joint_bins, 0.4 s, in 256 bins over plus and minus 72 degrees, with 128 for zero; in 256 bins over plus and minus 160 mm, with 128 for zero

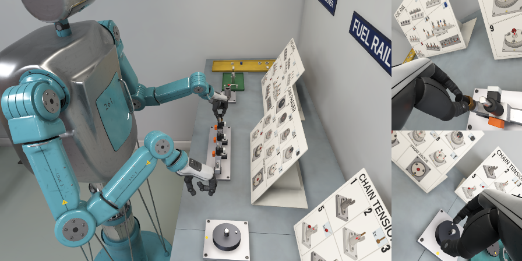R joints 12 25 -30 127 6 -91 38, 400 -171 1022, 0 0 -100, 100 0 0, 22, tips 15 21 124, 15 73 125, 6 43 74. L joints 7 12 0 106 -13 -84 45, 440 356 955, 0 0 -100, -71 -70 1, 4, tips 15 -35 124, 15 -63 125, 7 -45 62. Torso joints 472. Base. Camera 476 -793 1704, -11 80 -58, 99 9 -6

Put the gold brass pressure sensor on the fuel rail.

128 128 128 128 128 128 128 58 128 128 128 128 128 128 128 128 128 127 128 128 126 128 130 129 0 128 128 128 128 128 128 128 128 128 128 128 128 128
